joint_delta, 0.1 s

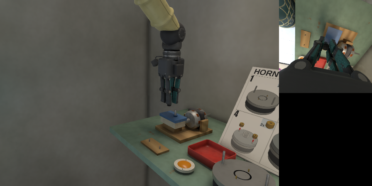R joints 147 -8 4 98 7 -49 99, 759 -121 146, -1 1 -100, 99 -10 -1, 17. Torso joints 505. Camera 204 -656 367, 59 76 -26, 79 -61 0

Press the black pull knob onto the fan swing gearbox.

R479505491476494501495492
